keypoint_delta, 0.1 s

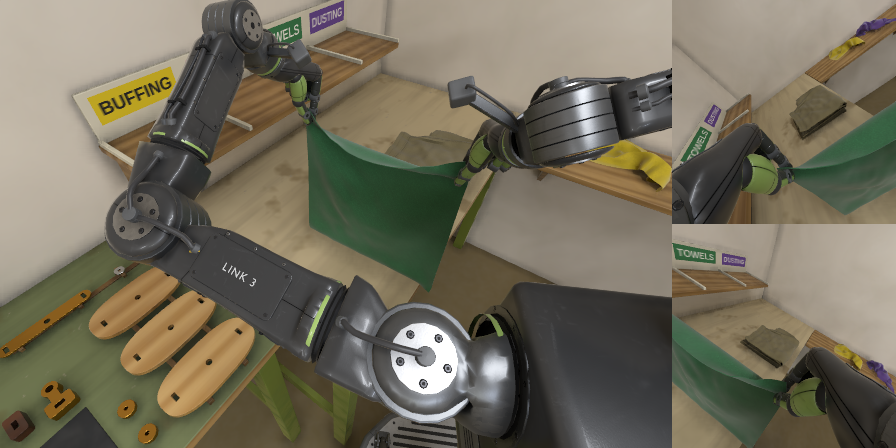R 205 335 420, -22 95 21, 40 -11 91, 0, tips 15 39 126, 17 51 125, 6 45 63, -10 43 56, -22 42 51. L -49 333 603, 11 99 6, -58 11 -80, 0, tips 14 -38 125, 17 -49 125, 6 -45 63, -10 -43 56, -22 -42 51. Base. Camera 664, 0 73 68, 100 0 0

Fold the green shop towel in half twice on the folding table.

R518498525503501496503502496t501516495i502487495m500500500r500500500l500500500 L521500524496500497496501497t502483494i502512495m500500501r499500499l500500500 B500500500
